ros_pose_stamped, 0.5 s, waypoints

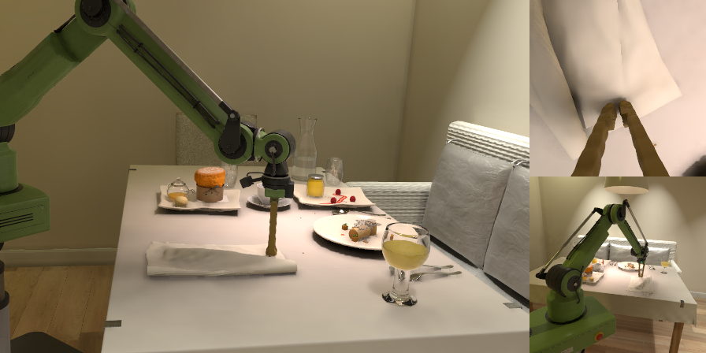R 311 -799 26, 0 0 -100, 87 49 0, 4. Camera -790 -1472 499, 82 53 -22, 55 -83 6
pose: {position: {x: 0.3111, y: -0.7990, z: 0.0260}, orientation: {x: 0.504, y: 0.863, z: 0.000, w: 0.000}}
gripper: {position: 0.0040}

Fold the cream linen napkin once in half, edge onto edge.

pose: {position: {x: 0.3119, y: -0.7997, z: 0.0219}, orientation: {x: 0.504, y: 0.863, z: 0.000, w: 0.000}}
gripper: {position: 0.0070}
